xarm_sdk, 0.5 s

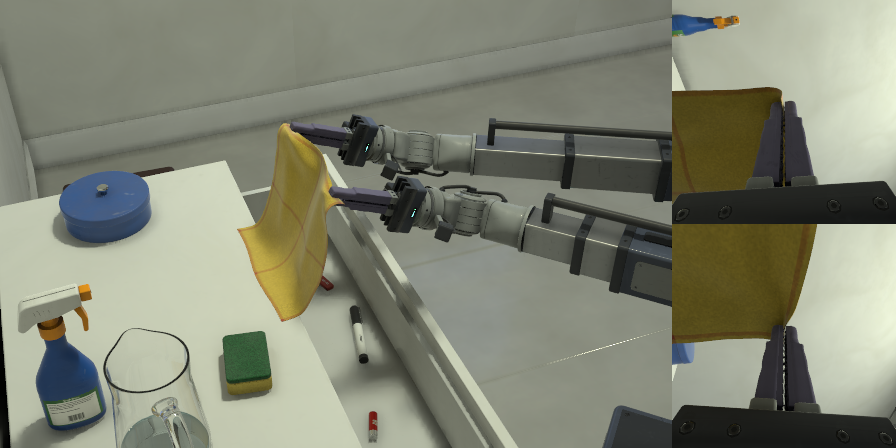R 858 164 358, 66 65 37, -26 -27 93, 2. L 714 311 357, 66 65 37, -27 -26 93, 2. Camera 223 1296 1124, 36 -72 -60, -90 -43 -3
right.set_servo_cartesian([857.7, 164.5, 357.6, 68.0, -0.3, 134.6])
right.set_gripper_position(16)
left.set_servo_cartesian([713.5, 311.3, 357.4, 68.0, -0.1, 134.6])
left.set_gripper_position(17)

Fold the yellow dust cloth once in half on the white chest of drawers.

right.set_servo_cartesian([854.0, 161.1, 375.3, 63.4, 0.1, 134.5])
right.set_gripper_position(0)
left.set_servo_cartesian([710.3, 308.4, 374.5, 63.2, -0.1, 134.5])
left.set_gripper_position(11)
